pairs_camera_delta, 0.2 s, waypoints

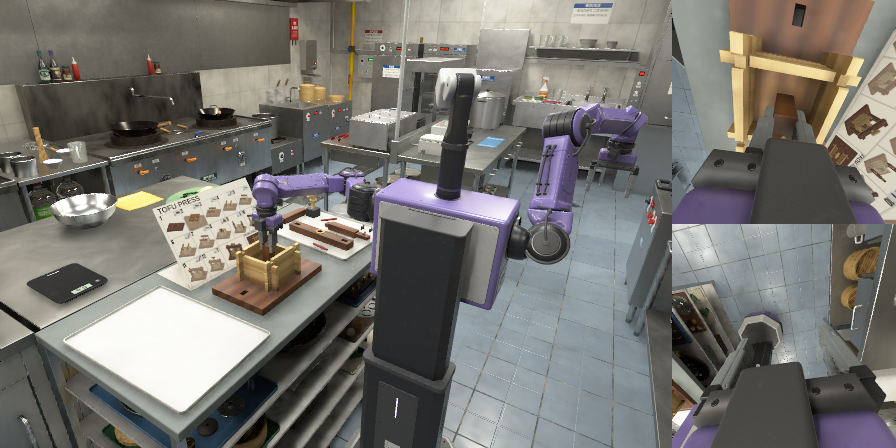R 845 -106 1301, -2 91 42, 86 23 -46, 94. L -229 77 1416, -2 91 41, -85 -24 47, 29. Base. Camera 805, 2 -91 -42

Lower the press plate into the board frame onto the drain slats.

R: position x=+0 y=+0 z=+0 | L: position x=+0 y=+9 z=+4 rotation rx=-0.2 ry=-0.2 rz=+0.4 grip=-29 | base forward=+0 left=+0 turn_left=+0.0
